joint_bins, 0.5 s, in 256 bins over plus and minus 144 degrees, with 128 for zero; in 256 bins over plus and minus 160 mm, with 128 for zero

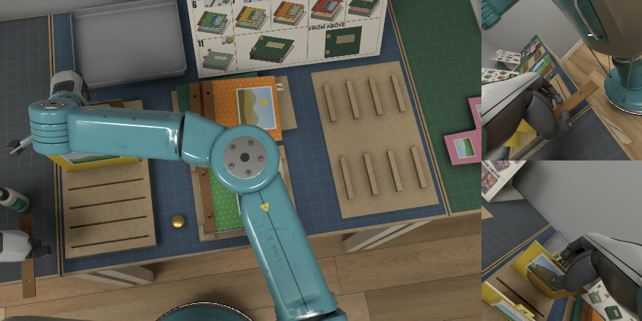R joints 111 -6 -94 71 60 -78 77, 599 104 150, 6 -2 -100, 100 8 6, 26, tips 15 26 124, 21 68 125, 4 68 125. L joints 114 82 -105 135 114 -58 -46, 346 228 92, 0 0 -100, -1 100 0, 9, tips 17 -30 107, 18 -62 109, 6 -45 64. Torso joints 207. Base. Camera 199 -143 979, 29 -4 -95, -14 -99 0

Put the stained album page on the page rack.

129 128 129 127 129 127 127 71 128 128 128 128 128 128 128 128 128 128 128 128 128 128 128 128 0 128 128 128 128 128 128 128 128 128 128 128 128 128
